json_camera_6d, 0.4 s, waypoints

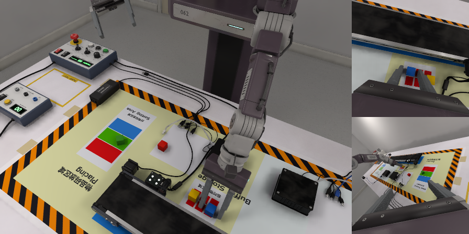R -206 -311 899, 31 94 -15, -94 33 8, 110. L 98 251 708, -26 89 37, -84 -40 36, 46. Camera 1456, 1 -69 -73
{"right": {"position": [-0.206, -0.311, 0.899], "rotation": [-0.122, -0.119, -0.985, -0.941, 0.328, 0.077], "gripper": 0.110}, "left": {"position": [0.098, 0.251, 0.708], "rotation": [-0.471, 0.222, -0.854, -0.843, -0.398, 0.362], "gripper": 0.046}}

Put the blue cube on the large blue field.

{"right": {"position": [-0.206, -0.311, 0.899], "rotation": [-0.122, -0.120, -0.985, -0.942, 0.328, 0.077], "gripper": 0.110}, "left": {"position": [0.098, 0.251, 0.708], "rotation": [-0.472, 0.219, -0.854, -0.843, -0.395, 0.364], "gripper": 0.006}}
